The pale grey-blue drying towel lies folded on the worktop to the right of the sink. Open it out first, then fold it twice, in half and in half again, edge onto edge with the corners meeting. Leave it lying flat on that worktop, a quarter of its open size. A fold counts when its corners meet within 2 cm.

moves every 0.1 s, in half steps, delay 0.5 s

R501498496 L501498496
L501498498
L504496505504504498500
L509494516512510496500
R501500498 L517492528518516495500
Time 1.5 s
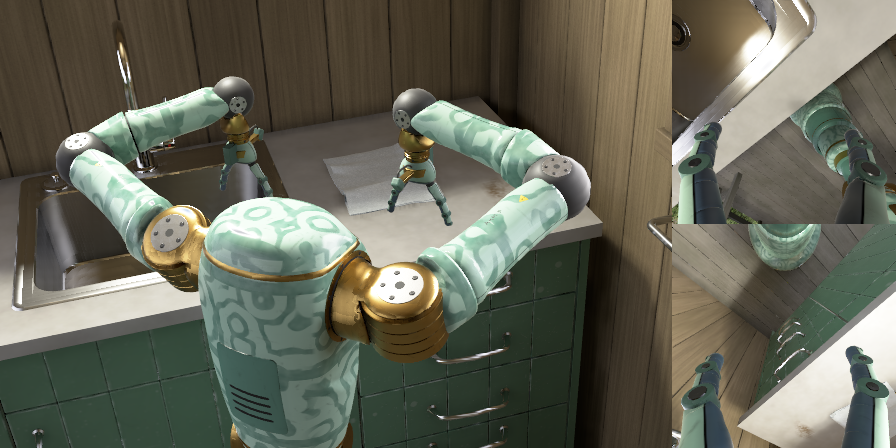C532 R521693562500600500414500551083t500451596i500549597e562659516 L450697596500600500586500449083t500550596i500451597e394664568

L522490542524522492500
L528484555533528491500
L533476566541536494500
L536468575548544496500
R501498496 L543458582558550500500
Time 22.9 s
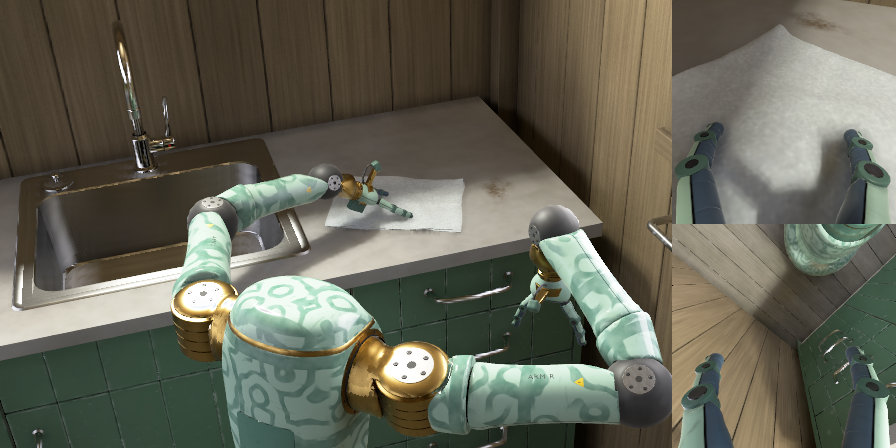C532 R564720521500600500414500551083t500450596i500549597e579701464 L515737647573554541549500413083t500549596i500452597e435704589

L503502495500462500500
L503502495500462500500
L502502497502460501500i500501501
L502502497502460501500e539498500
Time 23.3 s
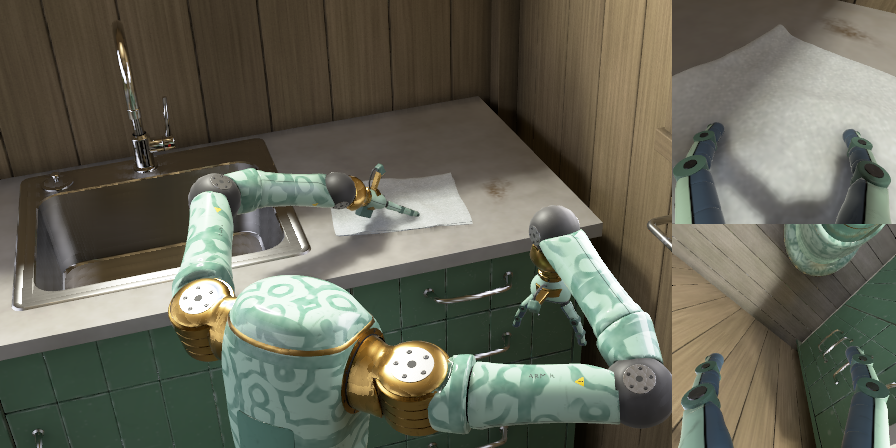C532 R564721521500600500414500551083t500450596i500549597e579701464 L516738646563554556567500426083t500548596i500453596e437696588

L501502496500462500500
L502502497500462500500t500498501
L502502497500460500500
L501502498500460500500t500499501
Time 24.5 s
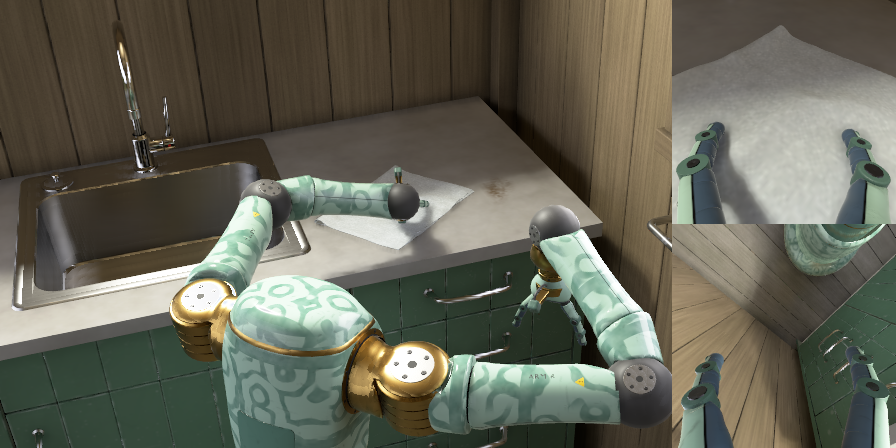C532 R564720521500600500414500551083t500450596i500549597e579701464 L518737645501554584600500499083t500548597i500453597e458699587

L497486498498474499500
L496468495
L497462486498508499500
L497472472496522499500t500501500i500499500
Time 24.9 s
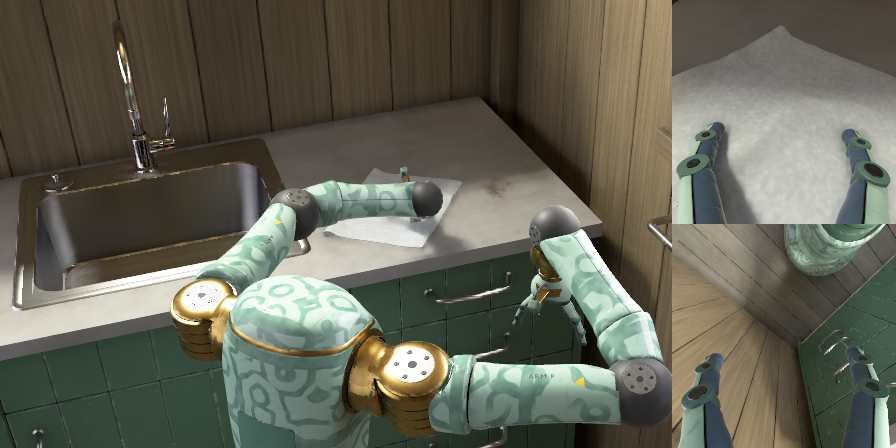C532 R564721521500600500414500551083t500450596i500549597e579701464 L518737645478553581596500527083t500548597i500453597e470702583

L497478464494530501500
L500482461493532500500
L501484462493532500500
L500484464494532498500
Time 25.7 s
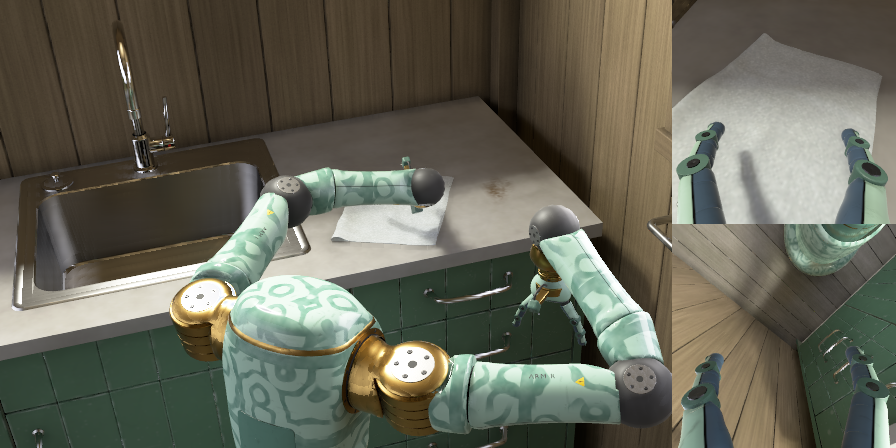C532 R564720521500600500414500551083t500450596i500549597e579701464 L519729638484558580598501518083t500548597i500453597e467696583

L500484464493532500500
L502484465493532500500
L501490477496522499500
L498494492
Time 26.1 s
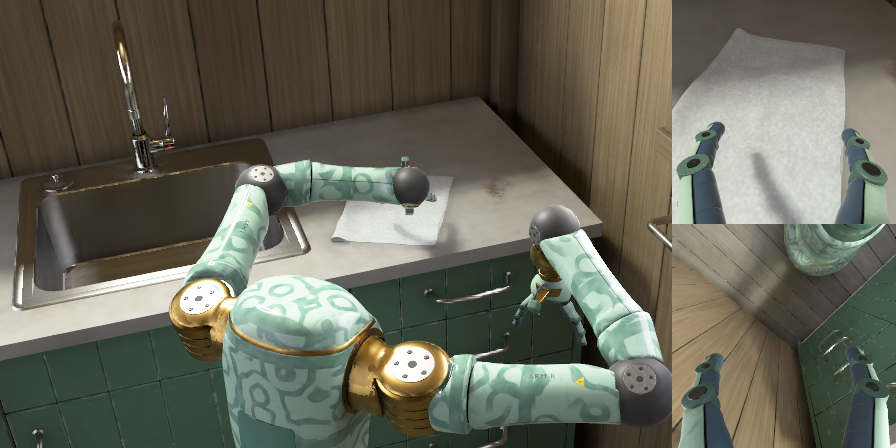C532 R564720521500600500414500551083t500450596i500549597e579701464 L520726629506562578600501491083t500548597i500453597e455691586

hold
hold
L497498498
hold
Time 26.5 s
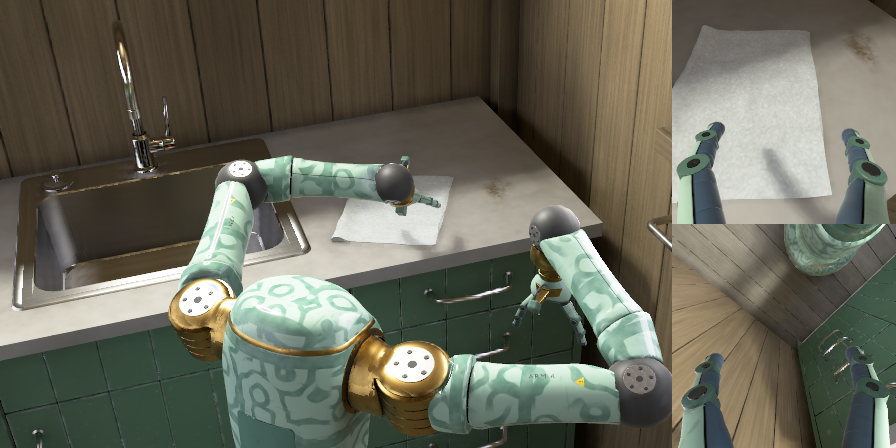C532 R564720521500600500414500551083t500450596i500549597e579701464 L521723622522566572596501471083t500548597i500453597e449689586

L498504503501504498500t500496500i500504500
L498516518504516498500
L495526528507528497500i500504499
L495530533508532496500t500497500i500502500
L496530531508532496500t500496501i500507502
L496530531508530496500t500500499i500501500
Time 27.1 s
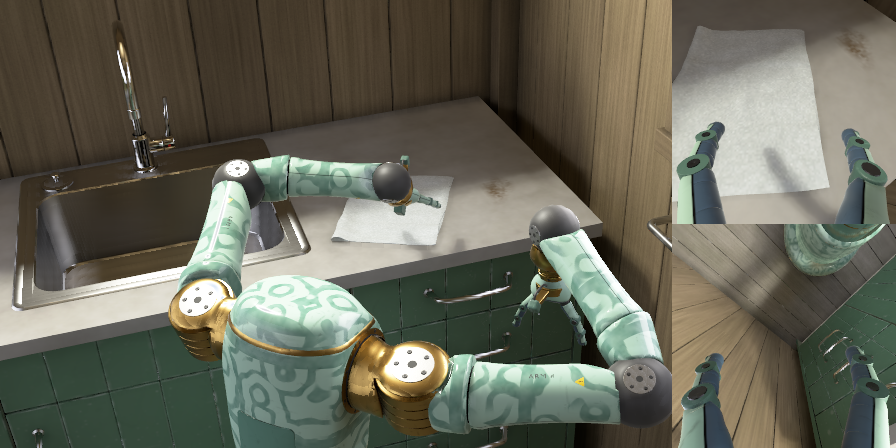C532 R564720521500600500414500551083t500450596i500549597e579701464 L521723622523566572595500469083t500548597i500453597e448689587

L496528527506526494500t500499500i500505501
L497524515t500495501i500510501
L499522504501504498500t500501500i500499500
L499522497t500501499i500496499
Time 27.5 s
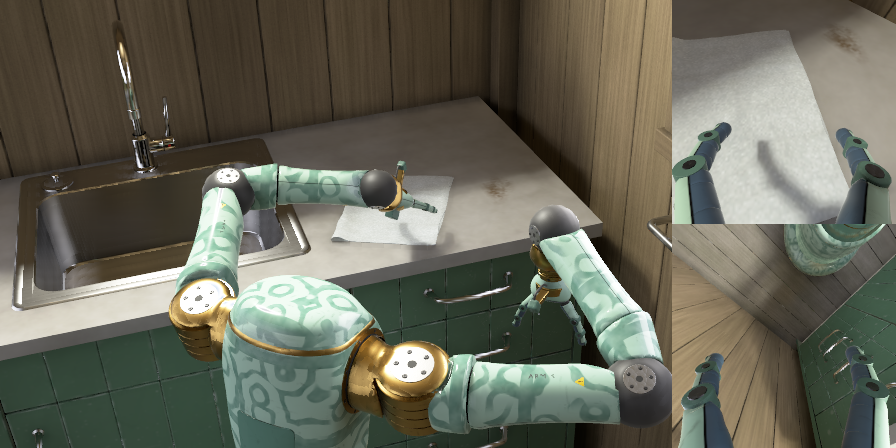C532 R564720521500600500414500551083t500450596i500549597e579701464 L521729628539562569587500451074t500543597i500458597e443693588

L507518497500498500500
L527508499500494500500
L546502500500490500500i500498499
L553502500500488500500
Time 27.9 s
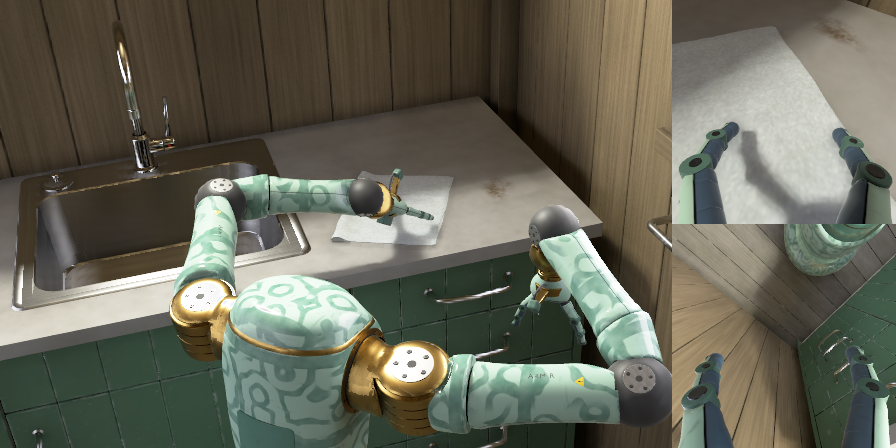C532 R564720521500600500414500551083t500450596i500549597e579701464 L521734633550558564579500439064t500539598i500465598e439699589

L553502500500486500500
L553502500500486500500
L553500500500488500500t500502500
L553500500500488500500
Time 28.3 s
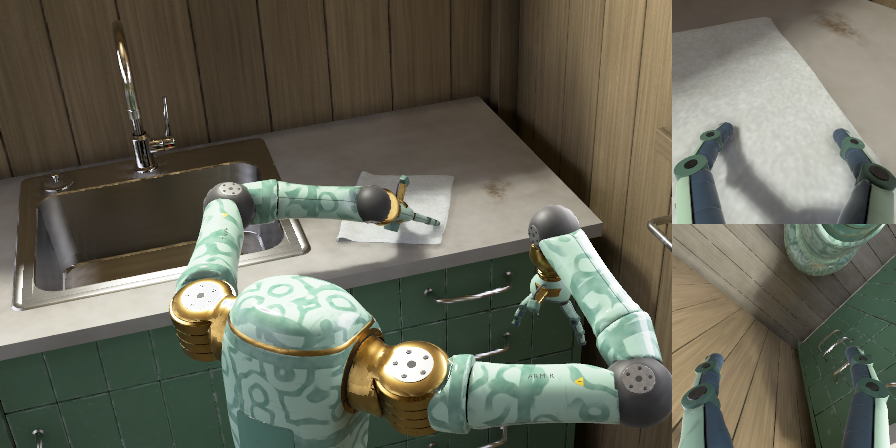C532 R564720521500600500414500551083t500450596i500549597e579701464 L527737633548558566581500442072t500541596i500458597e446701589

L553500500500488500500i500501500
L553500500500488500500
L544494499500490500500
L523478499500494500500i500501501
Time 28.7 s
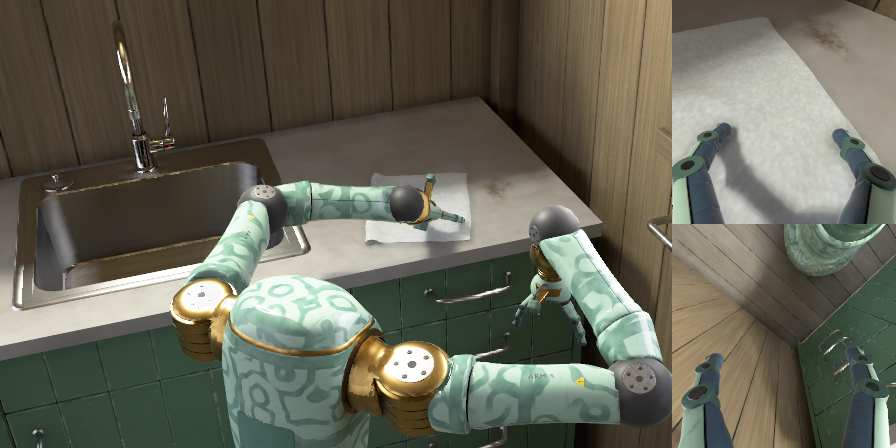C532 R564721521500600500414500551083t500450596i500549597e579701464 L538737633541558570586500450072t500541596i500458596e460702587

L507464490500496500500
L506460470500492500500
L514464451500488500500t500499500
L518466442500486500500
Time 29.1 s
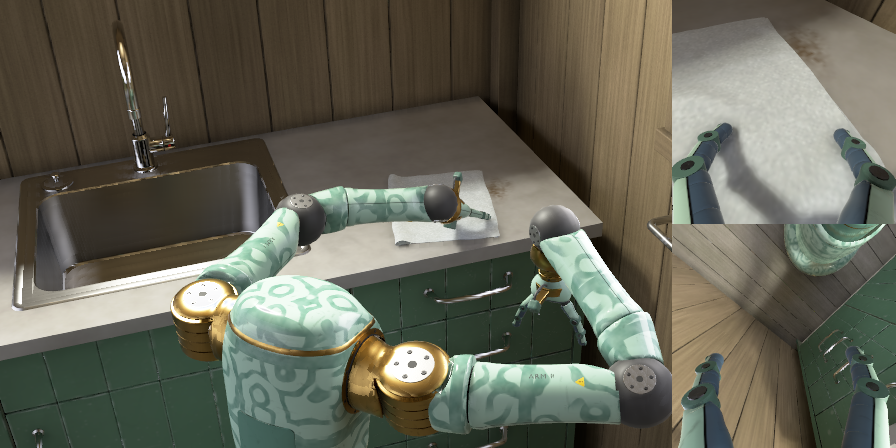C532 R564721521500600500414500551083t500450596i500549597e579701464 L549737634536558573590500456072t500542596i500459596e472704582

L514474447500488500500i500499500
L506486470
L500496490500498500500
hold
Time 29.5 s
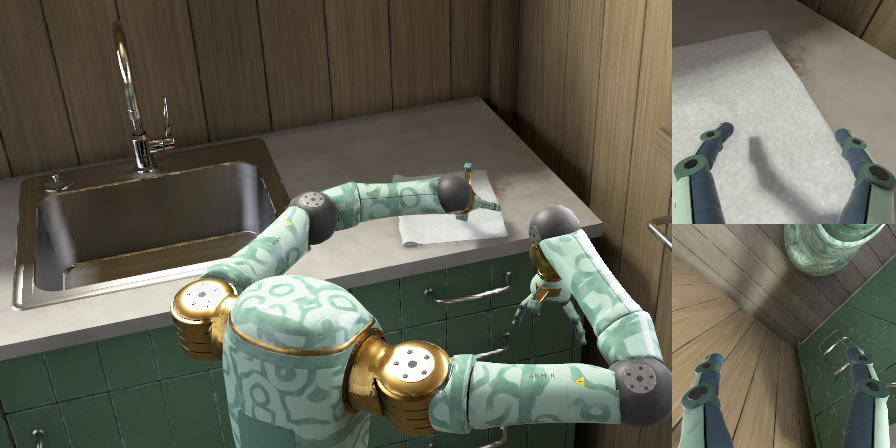C532 R564720521500600500414500551083t500450596i500549597e579701464 L552731630532558575592500461072t500542596i500459597e477702579

hold
hold
hold
L496498499
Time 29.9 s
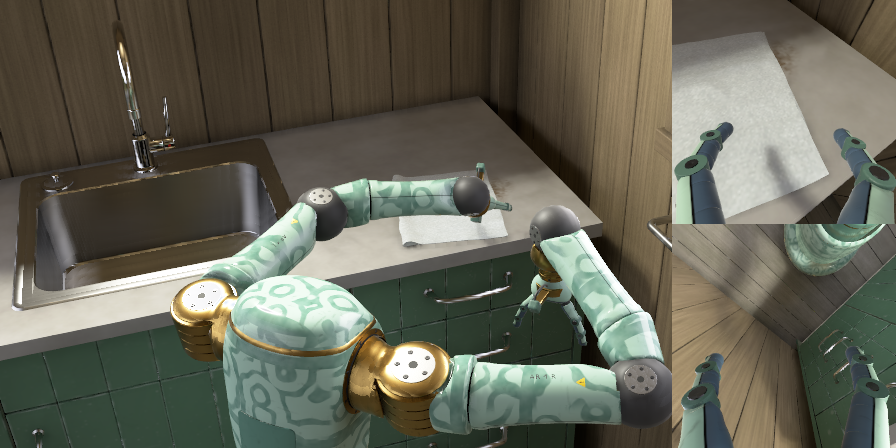C532 R564721521500600500414500551083t500450596i500549597e579701464 L555727622527558577595500467072t500541596i500459597e481698575

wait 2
L498500496500498500500t500497500i500502500
L501504496t500488500i500511500
L502506494500498500500
L502506494500498500500t500491500i500510500
L503506492500496500500t500496500i500510500
L503506492t500497500i500511500
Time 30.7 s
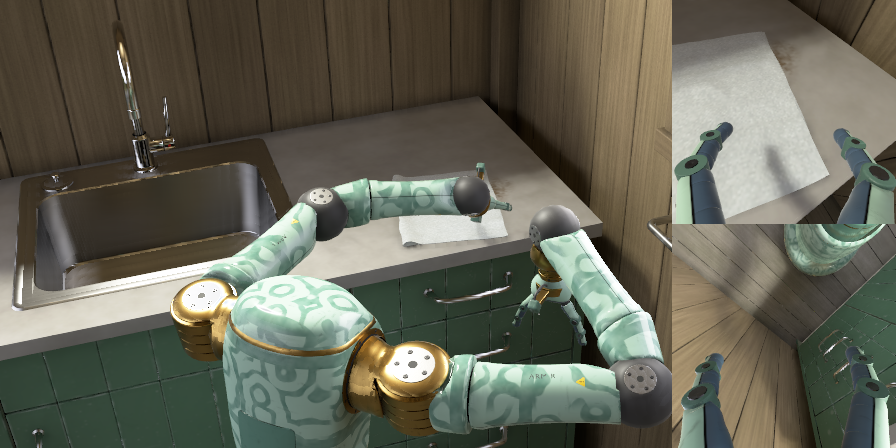C532 R564721521500600500414500551083t500450596i500549597e579701464 L555727622526558577595500468071t500541596i500459597e482698575

L503506495500498500500t500496500i500511500
L503506495501498498500t500494500i500505500
L503506492501496498500t500493500i500504500
L503506492t500495500
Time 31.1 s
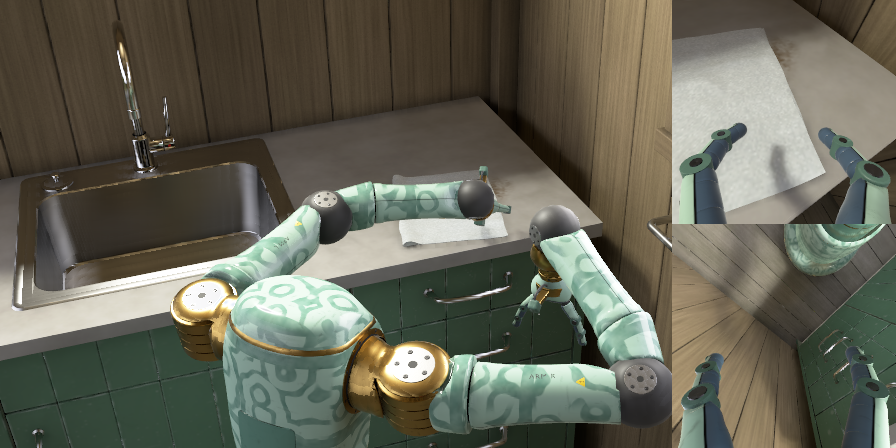C532 R564721521500600500414500551083t500450596i500549597e579701464 L556728621525558577595500469049t500530597i500469597e483699574

L503506492500498500500t500499500i500504499
L502506494500498500500t500494498i500510497
L502506494500498500500t500498500i500500499
L502506494500498500500i500498500
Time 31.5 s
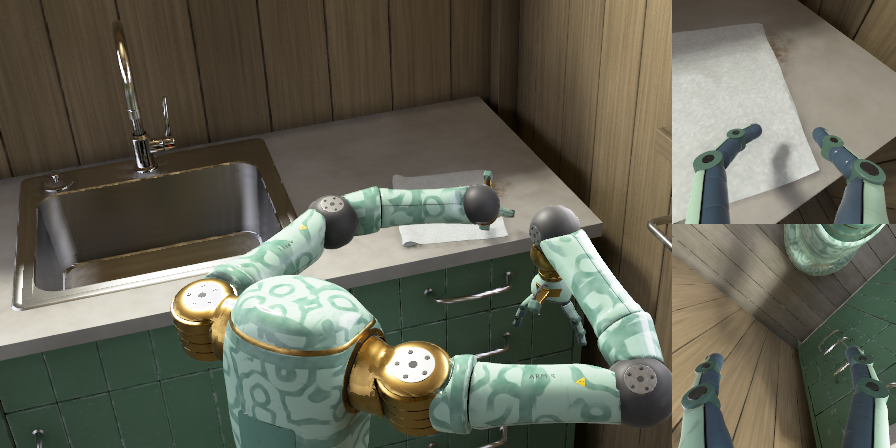C532 R564721521500600500414500551083t500450596i500549597e579701464 L558730620523558578596500472033t500523597i500479597e486701572

L502506494500496500500
L504506493
L504506493500498500500
L502504494500498500500
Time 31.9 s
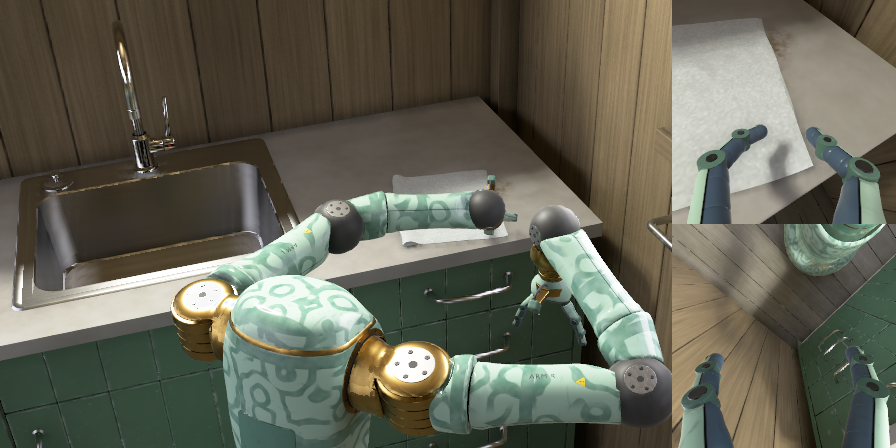C532 R564721521500600500414500551083t500450596i500549597e579701464 L559732619522558579596500473023t500519596i500485596e487702571

L498502496
hold
hold
L495498497
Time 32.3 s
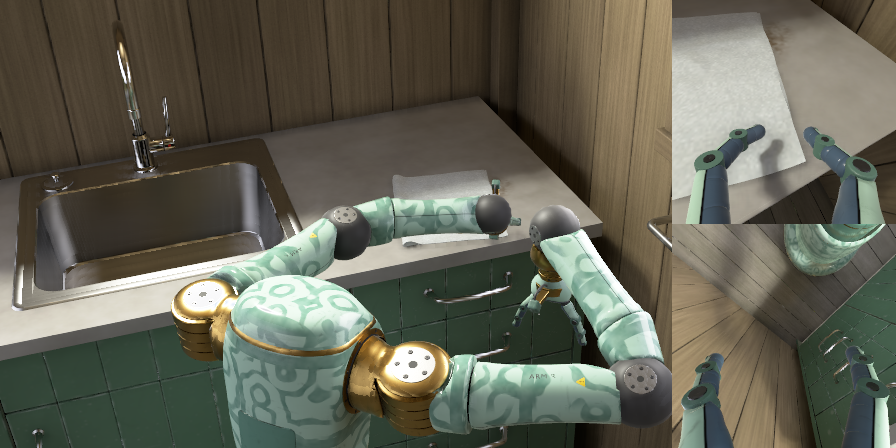C532 R564721521500600500414500551083t500450596i500549597e579701464 L561733618520558579597500475027t500519597i500482596e490703568

hold
hold
hold
L494502498
L494506498
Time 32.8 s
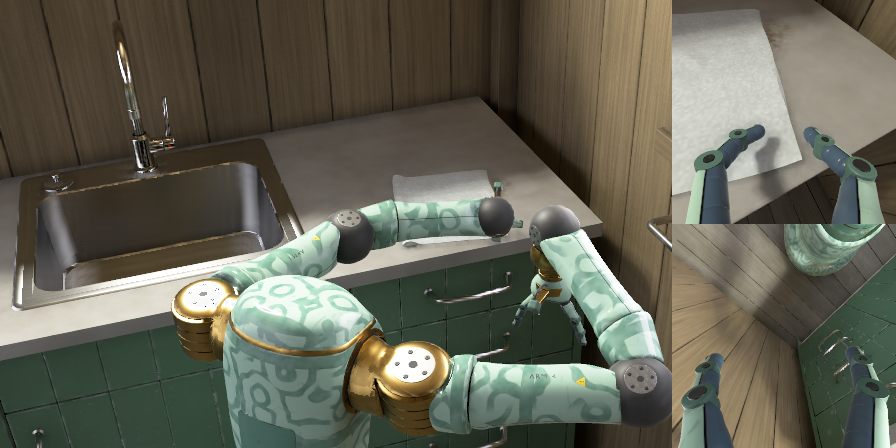C532 R564721521500600500414500551083t500450596i500549597e579701464 L561734617519558579597500476027t500519597i500482596e491704567

L494508498
L495508497
L495508497
L496508499
L496508499
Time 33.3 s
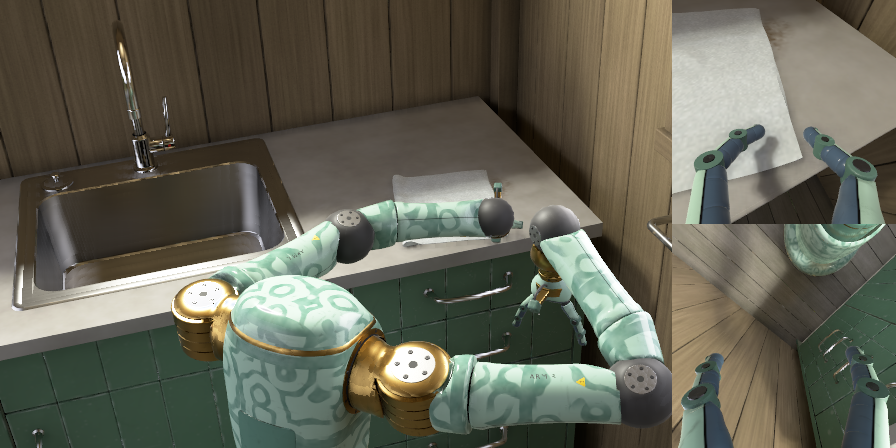C532 R564721521500600500414500551083t500450596i500549597e579701464 L561735617519558579597500476027t500519597i500482596e491704567

L495508497
L496498499
L496498499
hold
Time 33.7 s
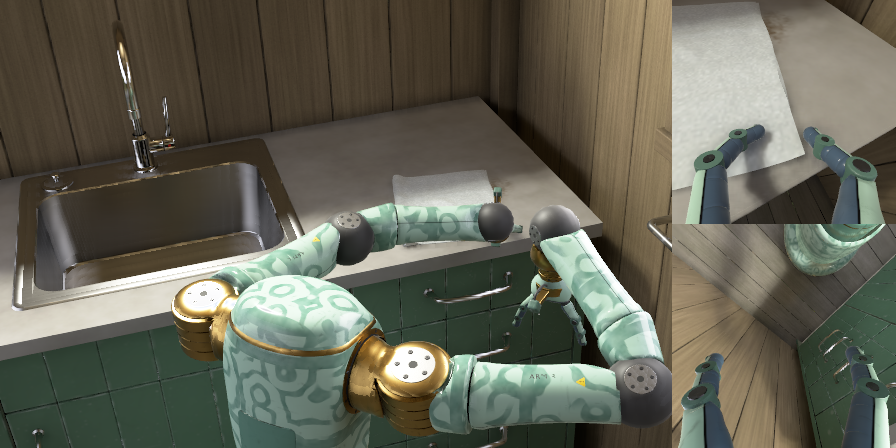C532 R564721521500600500414500551083t500450596i500549597e579701464 L561737617520558579597500476027t500519597i500482596e491705567

L495498497
Li500499501
hold
hold
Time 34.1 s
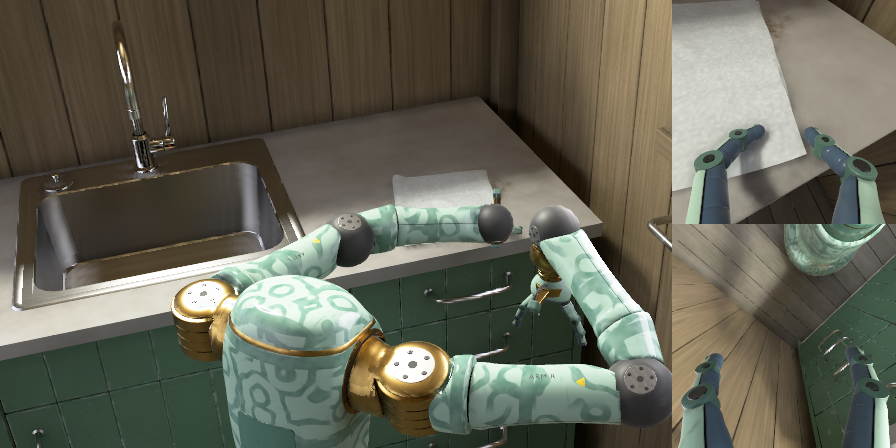C532 R564721521500600500414500551083t500450596i500549597e579701464 L561737617519558579597500476027t500519597i500482596e491706567

L495496497
L495494497
hold
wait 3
Lt500495500i500506500
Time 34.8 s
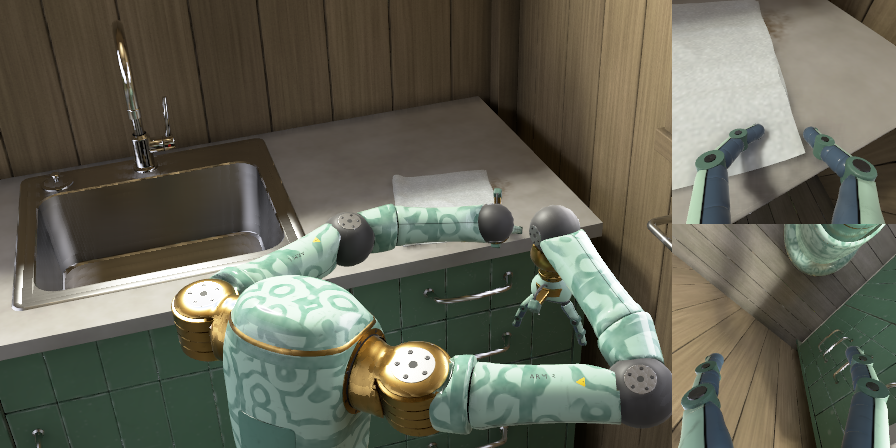C532 R564721521500600500414500551083t500450596i500549597e579701464 L561737617519558579597500476027t500519597i500481597e491706567

hold
Lt500495500i500507500
Lt500494500i500507499
Lt500495500i500507499
Lt500494500i500506500
Lt500494500i500505500
Lt500494500i500505500
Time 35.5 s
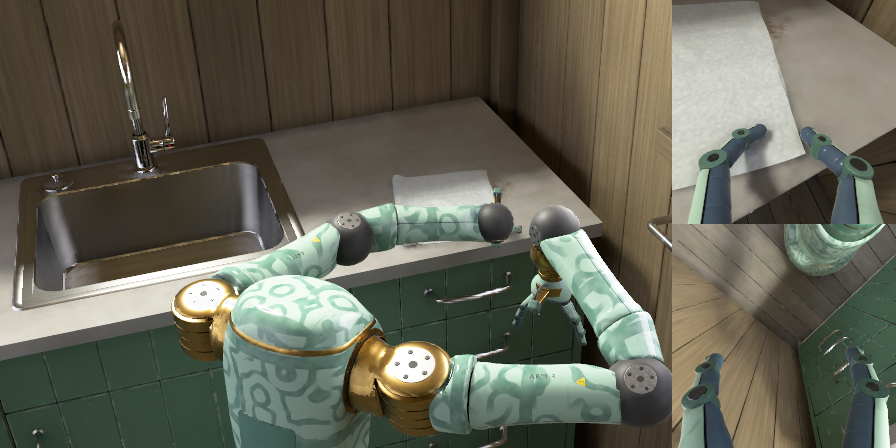C532 R564721521500600500414500551083t500450596i500549597e579701464 L561737617519558579597500476021t500516597i500484597e491705567

Lt500494500i500506500
Lt500494500i500506500
Lt500494500i500506500
Li500506499
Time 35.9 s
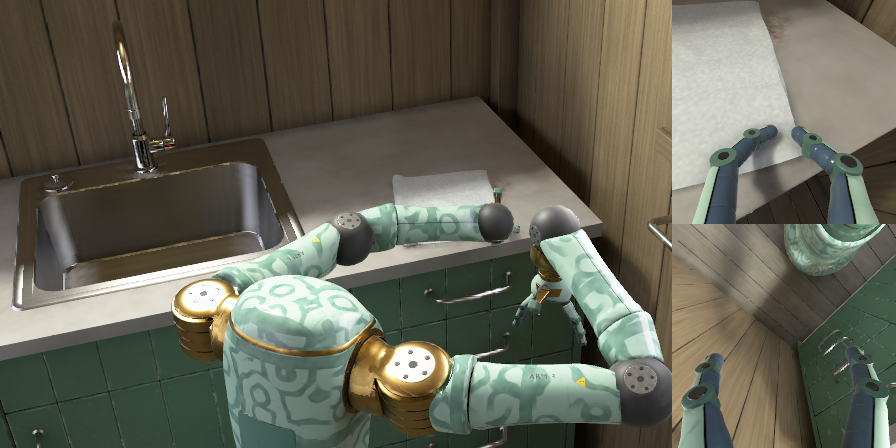C532 R564721521500600500414500551083t500450596i500549597e579701464 L561737617519558579597500476008t500510597i500491597e491705567

Lt500493496i500511494
Lt500488493i500518490
Lt500485491i500522486
Li500522487
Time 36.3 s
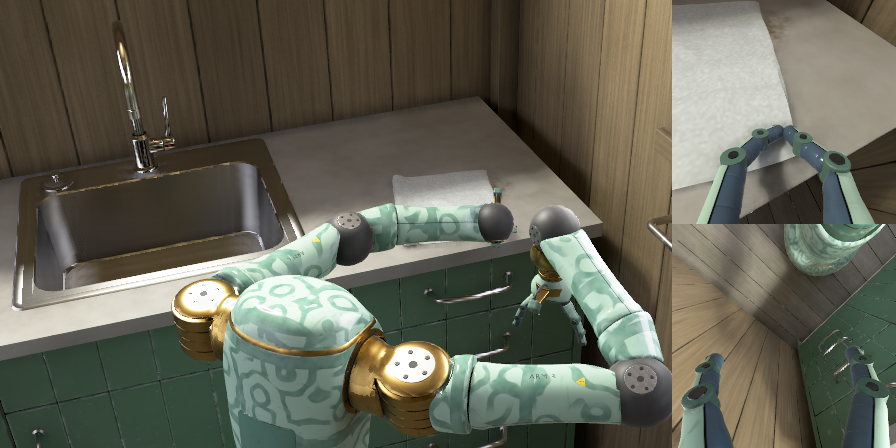C532 R564721521500600500414500551083t500450596i500549597e579701464 L561737617519558579597500476000t500504597i500495598e491705567

L494494498t500486492
L489482498i500522487
L487472498
L487466498
L488472497
L492484497t500500499i500503498
hold
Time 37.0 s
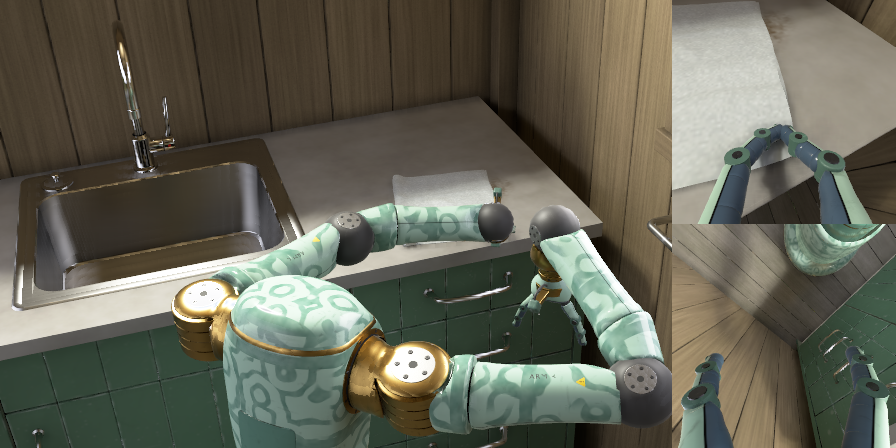C532 R564721521500600500414500551083t500450596i500549597e579701464 L561737617519558579597500476000t500501597i500496599e491705567

hold
Lt500494497i500510495
L494498498t500495498i500508496
Li500508496
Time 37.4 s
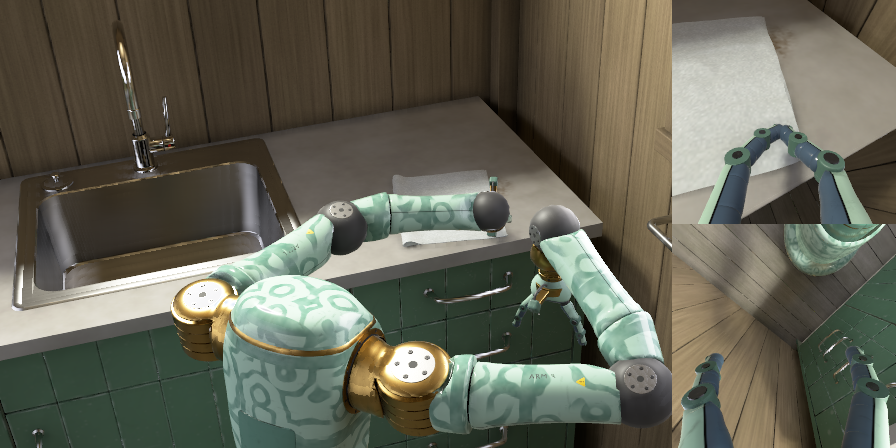C532 R564720521500600500414500551083t500450596i500549597e579701464 L559731617519558579597500476000t500501597i500496599e488701570

Li500508496
hold
hold
hold
hold
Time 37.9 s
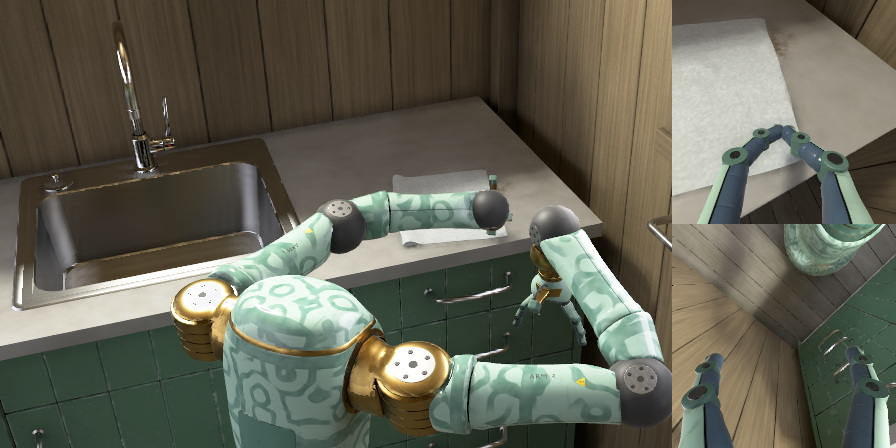C532 R564721521500600500414500551083t500450596i500549597e579701464 L559730617519558579597500476000t500503597i500496598e488701570

Lt500496498
hold
Li500507497
Lt500496497i500507496
hold
Li500508496
hold
L497500498t500498499i500505498
L498502499t500507500i500495499
L498504499t500515500i500486500
L499504497t500517500i500484500
L499504497t500512500
L498504499t500505500i500493500
L498504499
L498502499
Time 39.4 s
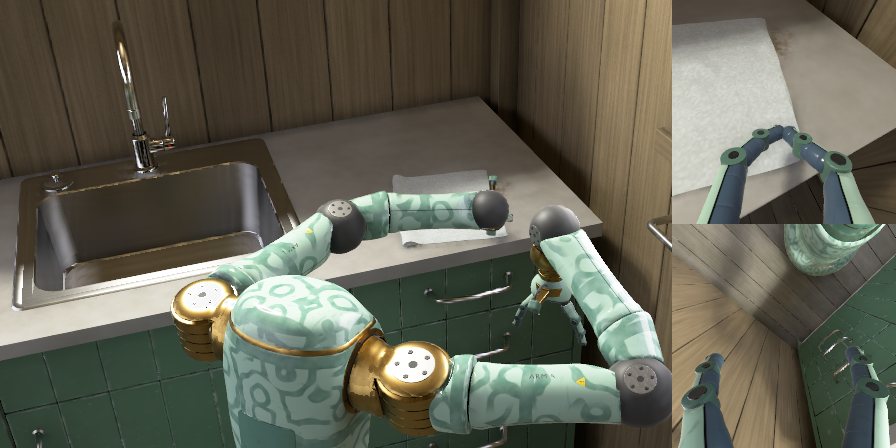C532 R564721521500600500414500551083t500450596i500549597e579701464 L559731617519558579597500476001t500506596i500495597e489701569

L498502499t500499500i500501500
L498504499
L499504497
L499504497
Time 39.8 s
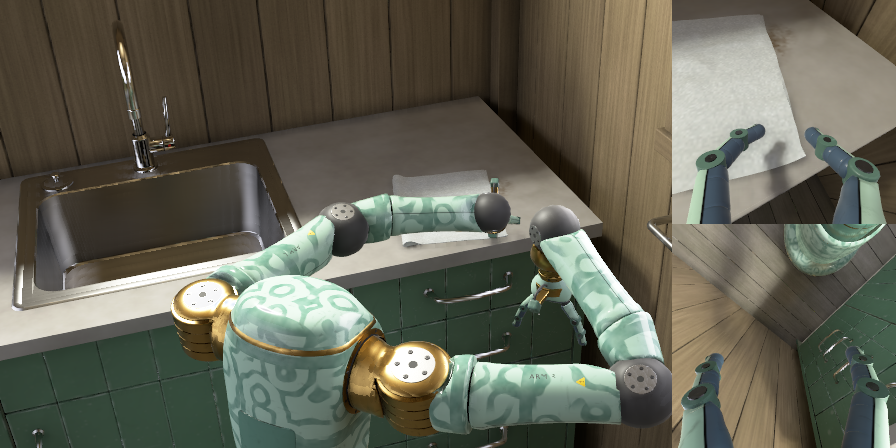C532 R564721521500600500414500551083t500450596i500549597e579701464 L560732617519558579597500476029t500520596i500480597e489702569

hold
L497500498
hold
hold
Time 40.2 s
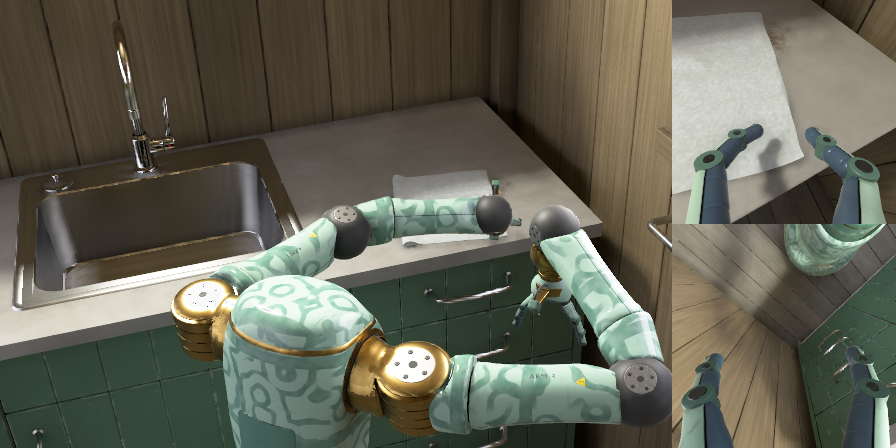C532 R564721521500600500414500551083t500450596i500549597e579701464 L560733617519558579597500476028t500520596i500481597e490703568

L494498498498502499500
L495500497496514499500
L496502492493526503500
L495502489492532504500
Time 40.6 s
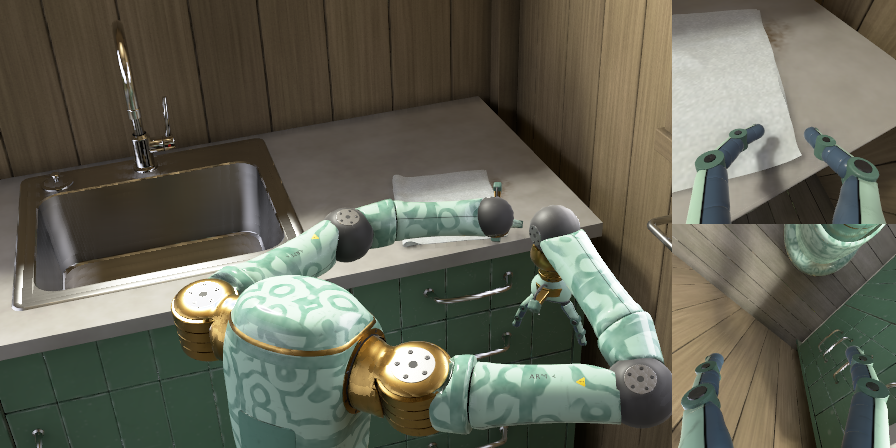C532 R564721521500600500414500551083t500450596i500549597e579701464 L561734617519558579597500476028t500520596i500481597e491704567

L495502489492530502500
L497506493494518501500
L497510498
L497508498500502500500
hold
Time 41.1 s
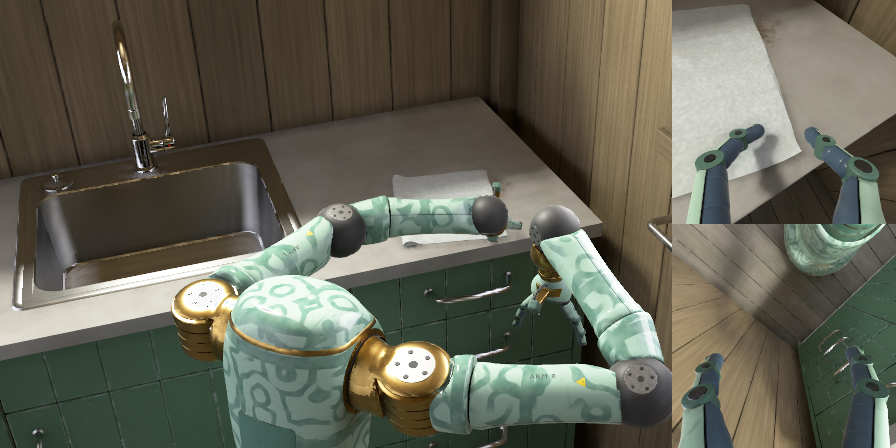C532 R564721521500600500414500551083t500450596i500549597e579701464 L561735616527560575594500467028t500520596i500481597e487703571

hold
hold
hold
L496500499
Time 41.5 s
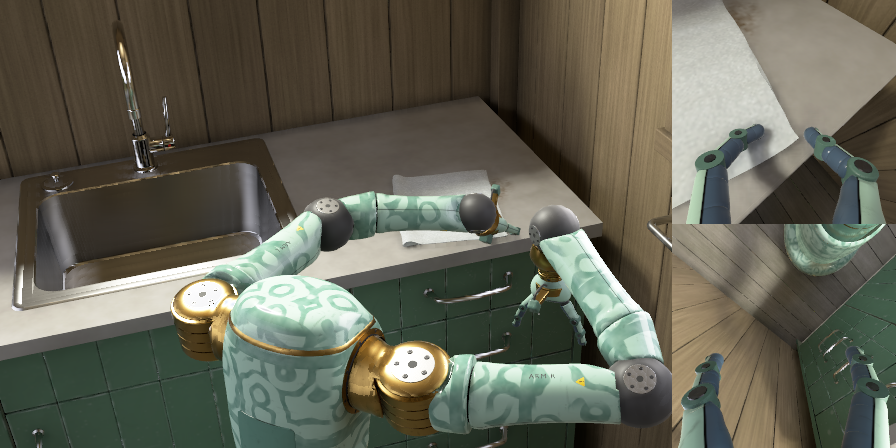C532 R564721521500600500414500551083t500450596i500549597e579701464 L561736615536564568589500454028t500520596i500481597e483703574

hold
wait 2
Lt500495500i500506500
hold
hold
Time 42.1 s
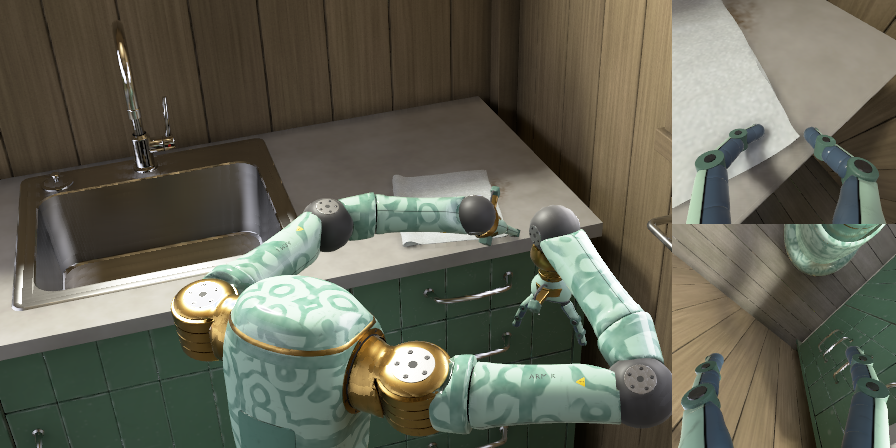C532 R564721521500600500414500551083t500450596i500549597e579701464 L561737615536564568588500453028t500520596i500481597e483703575

Lt500495500i500506499
Li500506499
Lt500495500i500506500
Lt500495500i500505500
Lt500495500i500505500
Lt500495500i500506500
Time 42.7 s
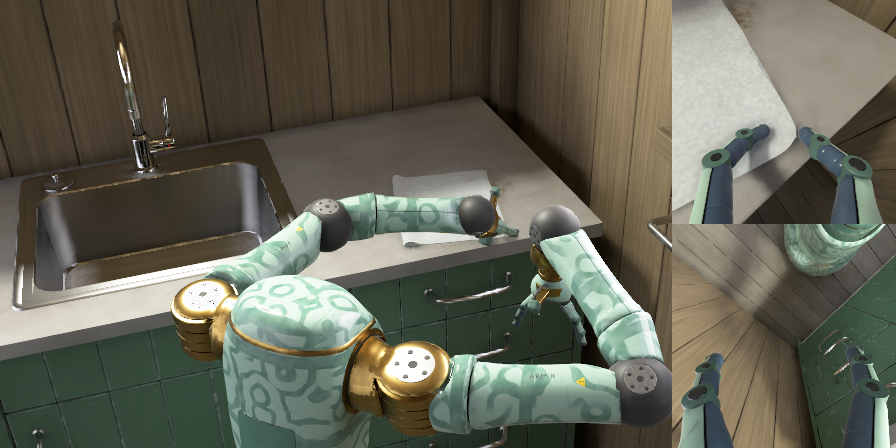C532 R564721521500600500414500551083t500450596i500549597e579701464 L561737615536564568588500453019t500515596i500486597e483703575

Lt500495500i500506500
Lt500495500i500506500
Lt500495500i500507499
Lt500494500i500508499
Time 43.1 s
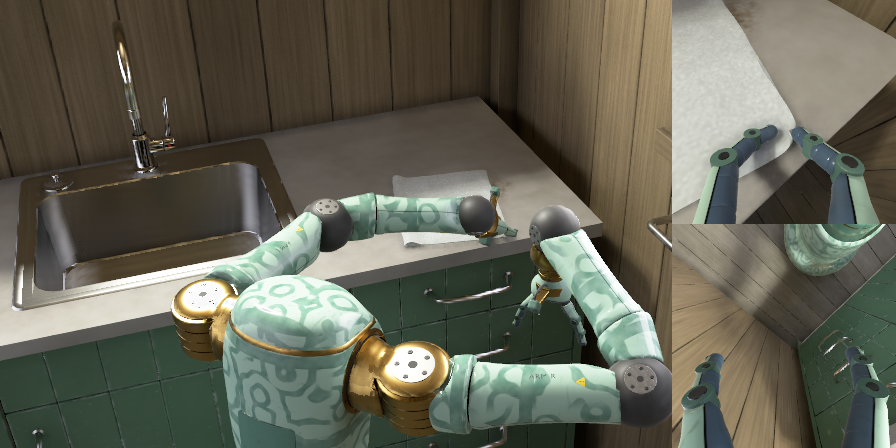C532 R564721521500600500414500551083t500450596i500549597e579701464 L561737615536564568588500453007t500509596i500492597e483703575

Lt500493499
Lt500494497i500509496
Lt500488494i500517491
Lt500484491i500523486
Lt500483491i500523486
